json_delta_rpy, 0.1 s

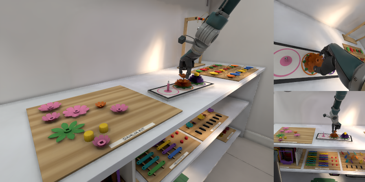R 314 -574 80, 2 6 -100, 73 -68 -2, 27, tips 16 18 124, 15 76 125, 6 44 69, -10 41 61, -22 40 55. Base. Camera 100 158 261, 54 -77 -35, -82 -57 -2

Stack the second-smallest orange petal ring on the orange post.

{"arm": {"position": {"x": 0.2, "y": 0.4, "z": -2.3}, "grip": 0.12}}
